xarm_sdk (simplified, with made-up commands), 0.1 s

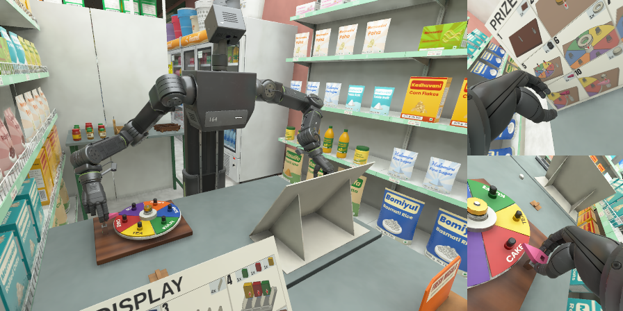R 183 -487 88, -1 2 -100, 100 6 -1, 20, tips 13 21 104, 20 54 105, 5 54 105, -8 35 49, -18 34 44. L 378 319 122, 0 0 -100, -97 -26 0, 31, tips 13 -17 105, 20 -61 106, 6 -61 106, -9 -34 56, -18 -33 50. Base. Camera 970 -470 540, -81 49 -32, 50 86 3
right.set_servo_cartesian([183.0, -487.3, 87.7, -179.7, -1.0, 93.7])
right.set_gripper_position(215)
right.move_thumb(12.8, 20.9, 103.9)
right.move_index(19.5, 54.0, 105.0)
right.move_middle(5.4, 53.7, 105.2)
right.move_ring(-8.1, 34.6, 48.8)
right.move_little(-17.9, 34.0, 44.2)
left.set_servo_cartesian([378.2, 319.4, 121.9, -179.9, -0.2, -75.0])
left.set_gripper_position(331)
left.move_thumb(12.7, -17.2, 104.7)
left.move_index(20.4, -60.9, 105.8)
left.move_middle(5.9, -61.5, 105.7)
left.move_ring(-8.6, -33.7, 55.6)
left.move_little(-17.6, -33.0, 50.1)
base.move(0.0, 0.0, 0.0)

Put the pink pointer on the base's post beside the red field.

right.set_servo_cartesian([184.3, -486.7, 85.7, -179.7, -0.9, 93.7])
right.set_gripper_position(59)
right.move_thumb(13.4, 28.0, 102.5)
right.move_index(19.1, 50.8, 104.1)
right.move_middle(5.2, 50.7, 103.9)
right.move_ring(-8.3, 33.9, 49.6)
right.move_little(-17.7, 34.0, 44.0)
left.set_servo_cartesian([378.1, 319.7, 121.8, -179.8, -0.2, -75.0])
left.set_gripper_position(327)
left.move_thumb(13.4, -17.1, 104.5)
left.move_ring(-8.6, -33.7, 55.5)
left.move_little(-17.3, -33.0, 50.3)
base.move(-0.1, 0.0, 0.0)
